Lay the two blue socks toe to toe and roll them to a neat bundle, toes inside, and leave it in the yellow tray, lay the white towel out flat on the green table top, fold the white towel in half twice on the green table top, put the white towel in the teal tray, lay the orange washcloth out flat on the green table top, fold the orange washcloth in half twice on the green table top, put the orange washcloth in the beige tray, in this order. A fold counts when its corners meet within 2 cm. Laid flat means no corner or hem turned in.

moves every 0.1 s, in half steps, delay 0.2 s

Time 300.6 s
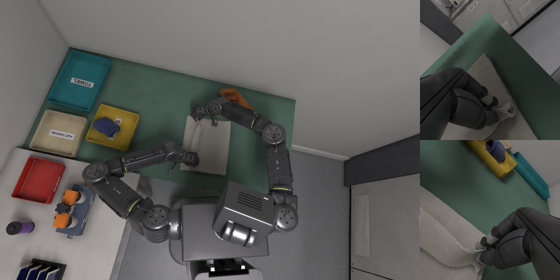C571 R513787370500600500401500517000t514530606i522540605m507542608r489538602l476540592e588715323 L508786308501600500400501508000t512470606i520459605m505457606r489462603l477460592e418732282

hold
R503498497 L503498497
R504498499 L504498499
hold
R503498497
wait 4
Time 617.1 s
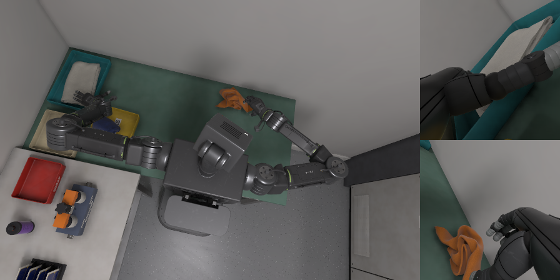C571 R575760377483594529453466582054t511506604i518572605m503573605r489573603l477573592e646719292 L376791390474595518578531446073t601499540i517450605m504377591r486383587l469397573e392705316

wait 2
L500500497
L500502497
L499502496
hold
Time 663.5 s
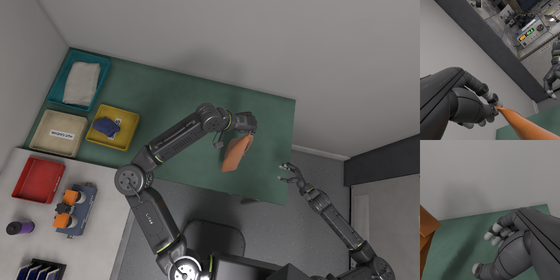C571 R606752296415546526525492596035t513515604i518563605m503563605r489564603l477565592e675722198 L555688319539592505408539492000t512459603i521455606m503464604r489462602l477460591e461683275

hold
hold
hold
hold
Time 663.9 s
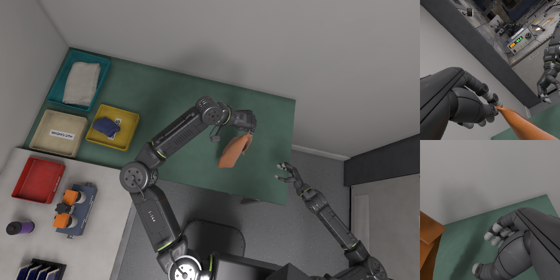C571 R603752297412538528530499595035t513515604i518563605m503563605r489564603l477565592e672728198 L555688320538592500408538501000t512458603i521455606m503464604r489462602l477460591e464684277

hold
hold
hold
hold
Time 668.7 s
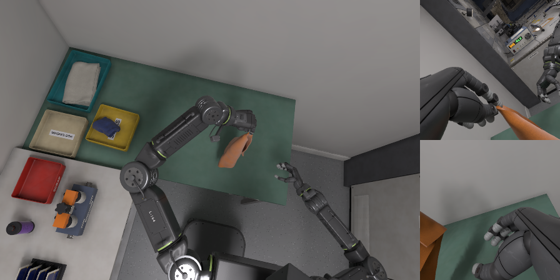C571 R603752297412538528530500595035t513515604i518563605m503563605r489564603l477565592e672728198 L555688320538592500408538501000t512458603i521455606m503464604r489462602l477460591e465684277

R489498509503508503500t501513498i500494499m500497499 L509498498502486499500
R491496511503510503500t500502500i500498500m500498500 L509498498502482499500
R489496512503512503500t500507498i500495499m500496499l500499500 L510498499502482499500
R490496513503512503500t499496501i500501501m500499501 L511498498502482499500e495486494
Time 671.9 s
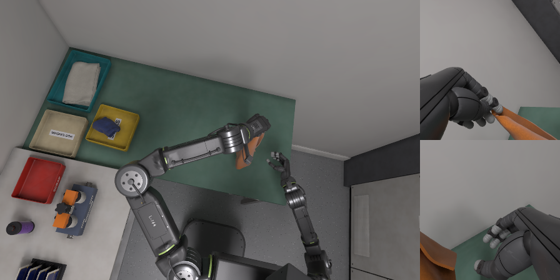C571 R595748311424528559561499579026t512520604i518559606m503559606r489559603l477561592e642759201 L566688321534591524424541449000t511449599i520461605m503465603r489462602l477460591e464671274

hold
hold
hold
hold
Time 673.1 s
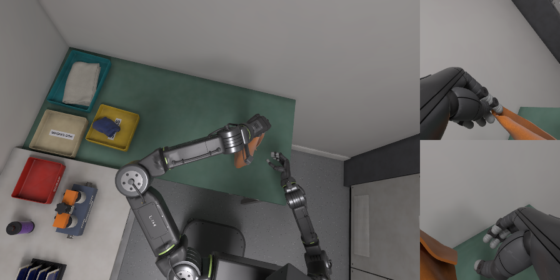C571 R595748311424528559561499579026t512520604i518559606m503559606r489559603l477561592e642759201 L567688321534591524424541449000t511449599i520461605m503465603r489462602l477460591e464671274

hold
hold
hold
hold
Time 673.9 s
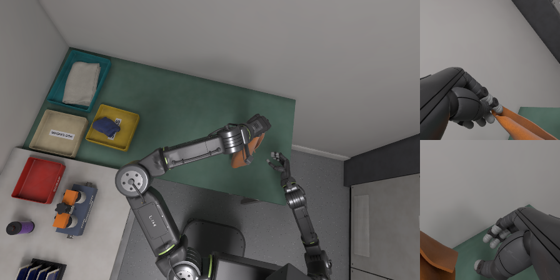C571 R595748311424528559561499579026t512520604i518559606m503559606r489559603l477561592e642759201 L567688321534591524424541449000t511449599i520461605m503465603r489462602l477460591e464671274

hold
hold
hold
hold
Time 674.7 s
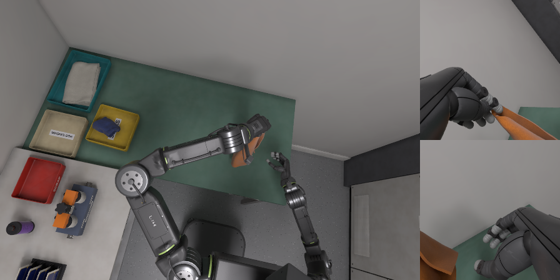C571 R595748311424528559561499579026t512520604i518559606m503559606r489559603l477561592e642759201 L567688321534591524424541449000t511449599i520461605m503465603r489462602l477460591e464671274

hold
hold
hold
hold
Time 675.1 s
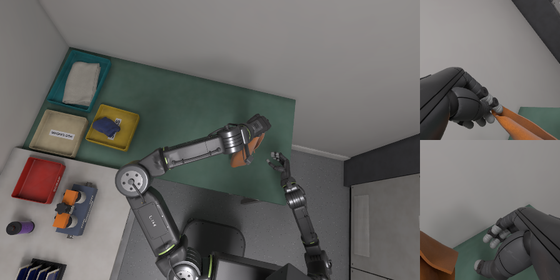C571 R595748311424528559561499579026t512520604i518559606m503559606r489559603l477561592e642759201 L567688321534591524424541449000t511449599i520461605m503465603r489462602l477460591e464671274

hold
hold
hold
hold
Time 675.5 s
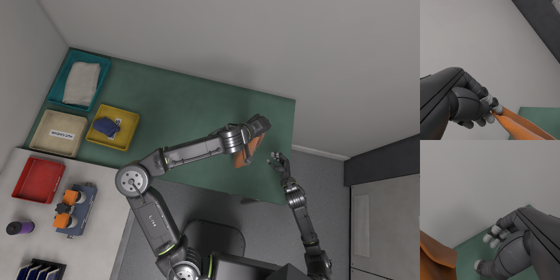C571 R595748311424528559561499579026t512520604i518559606m503559606r489559603l477561592e642759201 L567688321534591524424541449000t511449599i520461605m503465603r489462602l477460591e464671274

hold
hold
hold
hold
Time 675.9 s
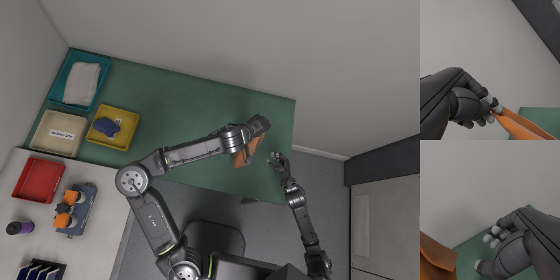C571 R595748311424528559561499579026t512520604i518559606m503559606r489559603l477561592e642759201 L567688321534591524424541449000t511449599i520461605m503465603r489462602l477460591e464671274

hold
hold
hold
hold
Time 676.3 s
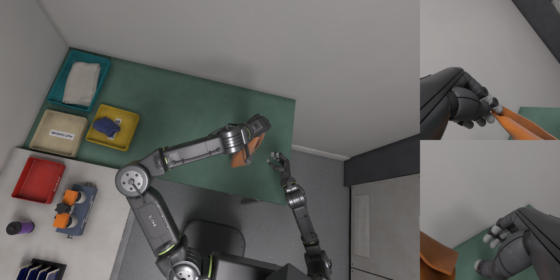C571 R595748311424528559561499579026t512520604i518559606m503559606r489559603l477561592e642759201 L567688321534591524424541449000t511449599i520461605m503465603r489462602l477460591e464671274

hold
hold
hold
hold
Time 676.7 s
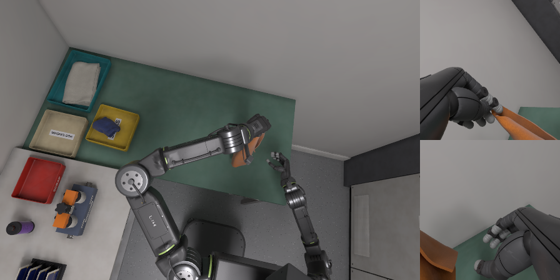C571 R595748311424528559561499579026t512520604i518559606m503559606r489559603l477561592e642759201 L567688321534591524424541449000t511449599i520461605m503465603r489462602l477460591e464671274

hold
hold
hold
hold
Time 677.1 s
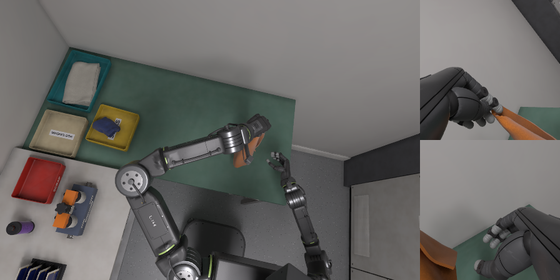C571 R595748311424528559561499579026t512520604i518559606m503559606r489559603l477561592e642759201 L567688321534591524424541449000t511449599i520461605m503465603r489462602l477460591e464671274

hold
hold
hold
hold
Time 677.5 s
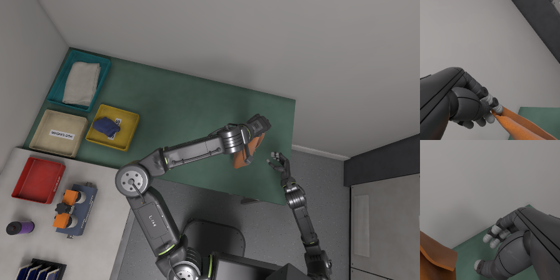C571 R595748311424528559561499579026t512520604i518559606m503559606r489559603l477561592e642759201 L567688321534591524424541449000t511449599i520461605m503465603r489462602l477460591e464671274

hold
hold
hold
hold
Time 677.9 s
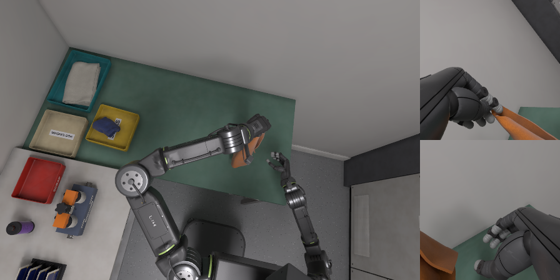C571 R595748311424528559561499579026t512520604i518559606m503559606r489559603l477561592e642759201 L567688321534591524424541449000t511449599i520461605m503465603r489462602l477460591e464671274

hold
hold
hold
hold
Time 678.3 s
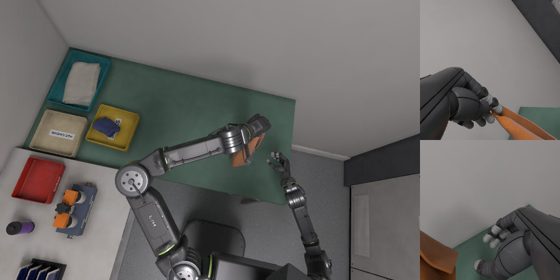C571 R595748311424528559561499579026t512520604i518559606m503559606r489559603l477561592e642759201 L567688321534591524424541449000t511449599i520461605m503465603r489462602l477460591e464671274

hold
hold
hold
hold
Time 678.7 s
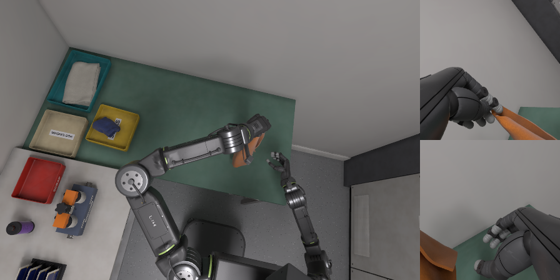C571 R595748311424528559561499579026t512520604i518559606m503559606r489559603l477561592e642759201 L567688321534591524424541449000t511449599i520461605m503465603r489462602l477460591e464671274

hold
hold
R491498502501500502500
R481498506503502503500
R472498508e471514515
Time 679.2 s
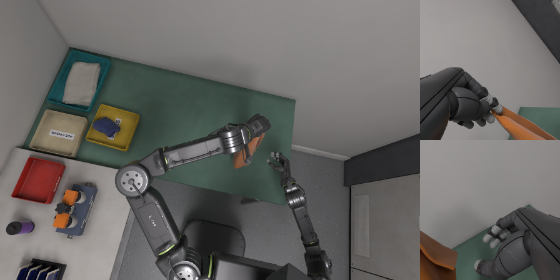C571 R595748311424528559561499579026t512520604i518559606m503559606r489559603l477561592e642759201 L567688321534591524424541449000t511449599i520461605m503465603r489462602l477460591e464671274

R468498509503504503500
R467498510504504505500
R469496510504504505500
R469496510504504505500
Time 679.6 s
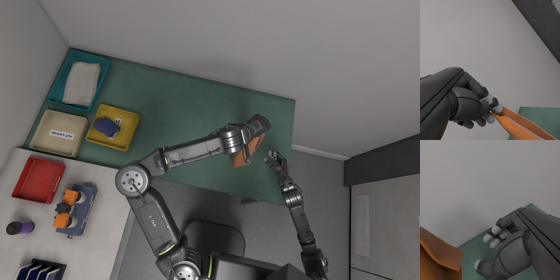C571 R591748313424526560562499579026t512520604i518559606m503559606r489559603l477561592e638761202 L567688321534591524424541449000t511449599i520461605m503465603r489462602l477460591e464671274

R469496510503504503500
R469496510503504503500 L500500497
R471496509503504503500
R480496507
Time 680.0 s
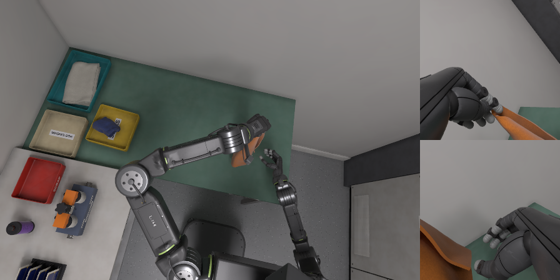C571 R586748315425523562563499577026t512520604i518559606m503559606r489559603l477561592e631764204 L567688321534591524424541449000t511449599i520461605m503465603r489462602l477460591e464671274

hold
hold
R499498498501500502500
hold
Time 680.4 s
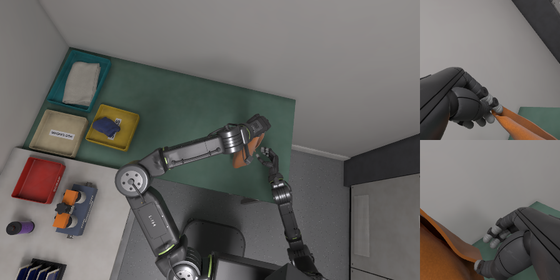C571 R582747317426522563565499576026t512520604i518559606m503559606r489559603l477561592e625766205 L566688321534591524424541449000t511449599i520461605m503465603r489462602l477460591e464671274

hold
hold
hold
hold
hold
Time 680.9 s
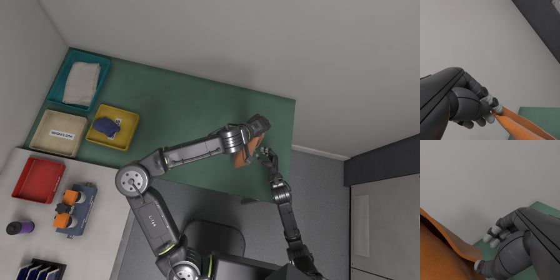C571 R582747317426521563565499576026t512520604i518559606m503559606r489559603l477561592e625766205 L567688321534591524424541449000t511449599i520461605m503465603r489462602l477460591e464671274

hold
hold
hold
hold
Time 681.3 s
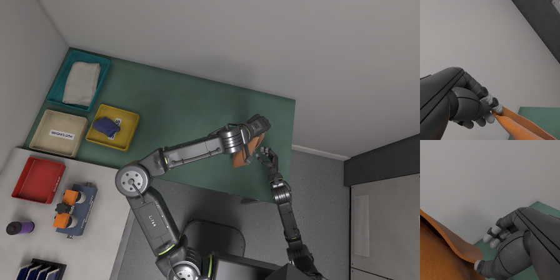C571 R582747317426521563565499576026t512520604i518559606m503559606r489559603l477561592e625766205 L567688321534591524424541449000t511449599i520461605m503465603r489462602l477460591e464671274

hold
R496504498501506502500e487504498
R490506498501512502500e468510493
R486510499503518503500e451514489
R484510500504520505500
R486510502504520505500e438512490
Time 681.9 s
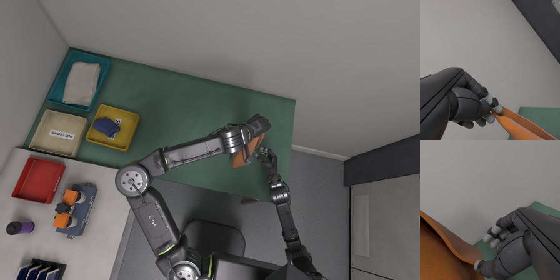C571 R582748317428520566567499574026t512520604i518559606m503559606r489559603l477561592e623766205 L567688321534591524424541449000t511449599i520461605m503465603r489462602l477460591e464671274

R487508503504520505500e440510491
R487506503504520502500e442508494
R490506503504520502500e439506494
R490504503504522502500e441504496
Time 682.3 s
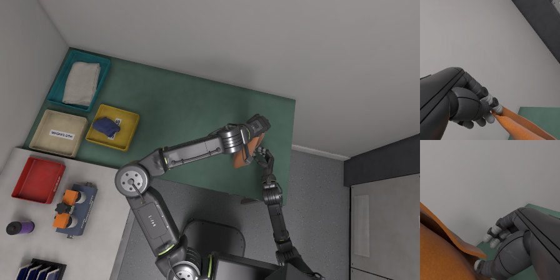C571 R579749318435517574575499566026t512520604i518559606m503559606r489559603l477561592e614768203 L566688321534591524424541449000t511449599i520461605m503465603r489462602l477460591e464671274

R491502505504520505500
R492502507503514503500e464500504
R495500507e488498510
R497500508e504496517
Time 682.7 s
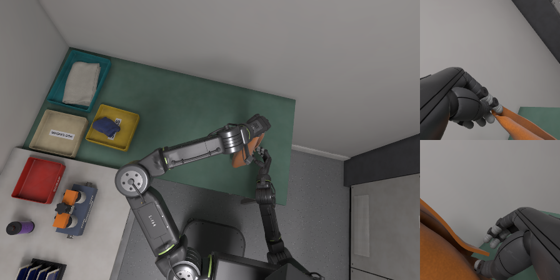C571 R578750319443515581582499557026t512520604i518559606m503559606r489559603l477561592e605769202 L566688321534591524424541449000t511449599i520461605m503465603r489462602l477460591e464671274

R499498511e513496521
R498498513e517496523
R499498514e518494524
R500500516e519494526
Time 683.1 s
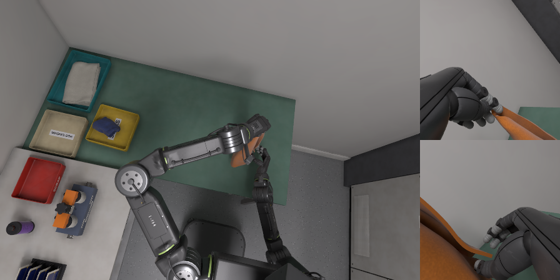C571 R577750321445514582583499556026t512520604i518559606m503559606r489559603l477561592e604769204 L566688321534591524424541449000t511449599i520461605m503465603r489462602l477460591e464671274

R502500514e518494524
R501500510
hold
hold
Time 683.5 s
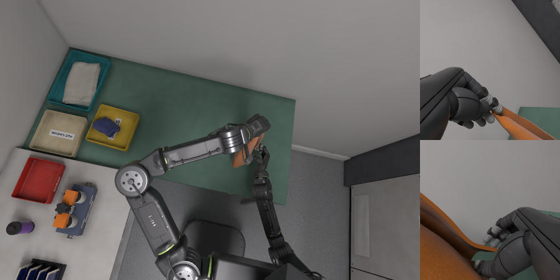C571 R577750324445514582583499556026t512520604i518559606m503559606r489559603l477561592e606768207 L566688321534591524424541449000t511449599i520461605m503465603r489462602l477460591e464671274

hold
hold
hold
R503498497
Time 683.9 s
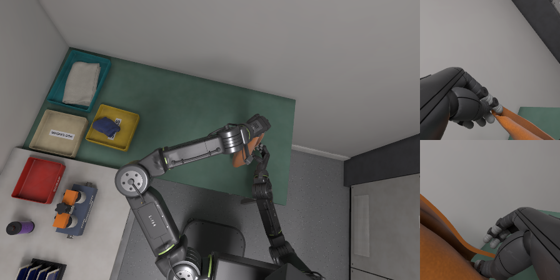C571 R577750325445514582583499556026t512520604i518559606m503559606r489559603l477561592e607768208 L566688321534591524424541449000t511449599i520461605m503465603r489462602l477460591e464671274

hold
R503498497
hold
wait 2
R502494496e511498506
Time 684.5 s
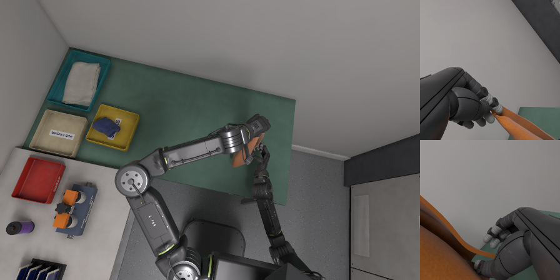C571 R577750325445514582583499556026t512520604i518559606m503559606r489559603l477561592e607768208 L566688321534591524424541449000t511449599i520461605m503465603r489462602l477460591e464671274

R502490493e519496507
R503486492e523496509
R503486492e525494510
hold
hold
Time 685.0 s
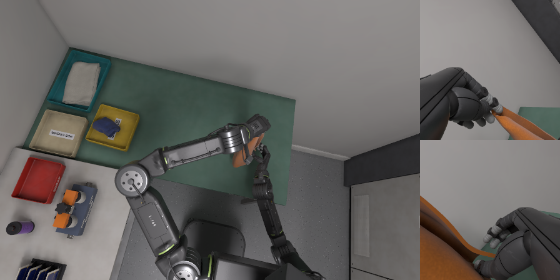C571 R578749324445514582583499555026t512520604i518559606m503559606r489559603l477561592e609768209 L566688321534591524424541449000t511449599i520461605m503465603r489462602l477460591e464671274

hold
hold
hold
Rt500504500i500494499m500495499r500495500l500496500
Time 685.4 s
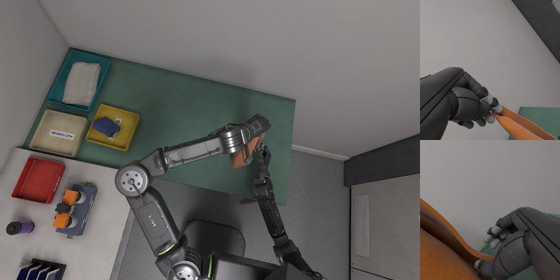C571 R578748324445514582583499556026t512520604i518559606m503559606r489559603l477561592e612767209 L566688321534591524424541449000t511449599i520461605m503465603r489462602l477460591e464671274

Rt500505500i500493500m500494500r500494500l500495500
Rt500505500m500494500r500494499l500495500
Rt500504500i500495500m500495500r500494499l500495500
Rt500504500i500494500m500494500r500494500l500495500
Rt500504500i500494500m500494500l500495500
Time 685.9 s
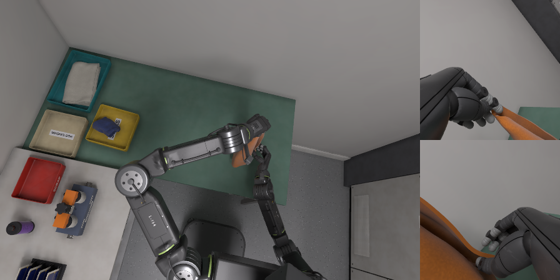C571 R578748324445514582583499556015t512525604i518552606m503553606r489553602l477556592e612767209 L566688321534591524424541449000t511449599i520461605m503465603r489462602l477460591e464671274

Rt500505500i500494500m500494500r500495500l500494500
Rt500505500i500493499m500494499r500494500l500494500
Rt500505500i500493499m500494500r500494500l500494500
Rt500505500i500494499m500494500r500495500l500494500
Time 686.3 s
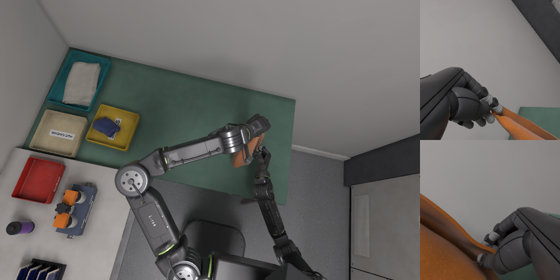C571 R578748324445514582583499556003t512530605i518546606m503546606r489547602l477549592e612767209 L566688321534591524424541449000t511449599i520461605m503465603r489462602l477460591e464671274

Rt500507499i500494498m500494499r500495500l500494500
Rt500506499i499497499m500497499
Rt501514496i499493498m501495498
Rt502521493i498490496m501493497
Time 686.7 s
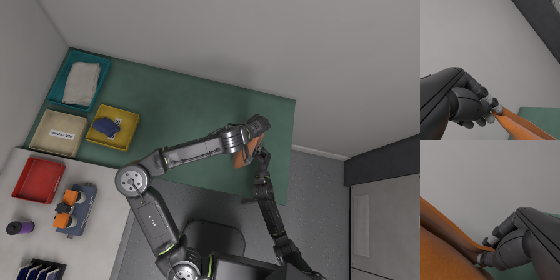C571 R578748324445514582583499556000t512529606i518542605m503541607r489540603l476542592e612767209 L566688321534591524424541449000t511449599i520461605m503465603r489462602l477460591e464671274

Rt503524491i498487495m501492496
hold
hold
hold
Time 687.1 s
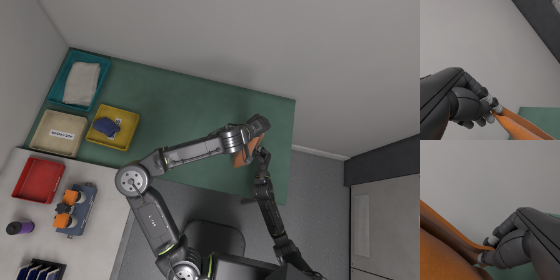C571 R578748324445514582583499556000t512531606i517542605m503541607r489539603l477540592e612767209 L566688321534591524424541449000t511449599i520461605m503465603r489462602l477460591e464671274

hold
hold
hold
hold
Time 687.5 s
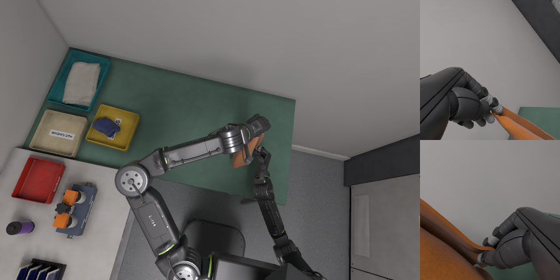C571 R578748324445514582583499556000t512530606i518542605m503541607r489539603l477540592e612767209 L566688321534591524424541449000t511449599i520461605m503465603r489462602l477460591e464671274

hold
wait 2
R508492501499500493500e530492516 L500498503501502502500
R517486504495498485500e557482530 L497498508503504503500
R524482506495496478500e576472540 L493498514504506505500
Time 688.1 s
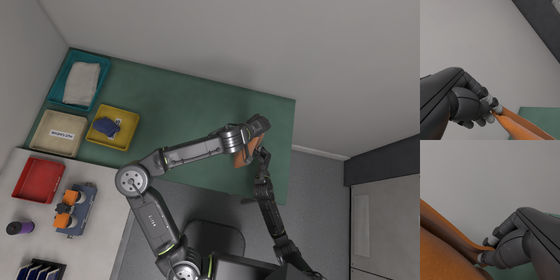C571 R578748324445514582583499556000t512530606i518542605m503541607r489539603l477540592e612767209 L566688321534591524424541449000t511449599i520461605m503465603r489462602l477460591e464671274

R528480508492496475500 L492500515504508505500
R528480508492496475500 L490500516502508506500
R528478508492496475500 L489500515504508507500
R525476508492494475500 L489500515505508506500
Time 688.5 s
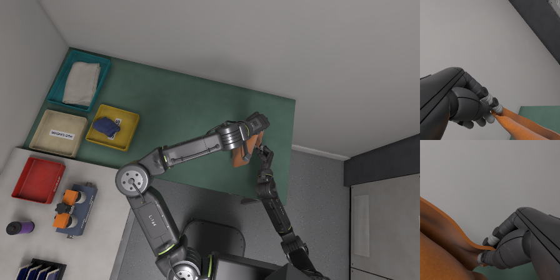C571 R581746325446522581582493557000t512531606i518542605m503541607r489539603l477540592e621764214 L566688323533591524422541452000t511449599i520461605m503465603r489462602l477460591e464671274

R526478509492494475500 L490500516505508506500
R526478509492494475500e547468531 L490500516504508505500
R526478509493496474500 L490502516504506505500
R528476508493496474500 L489502518504506505500
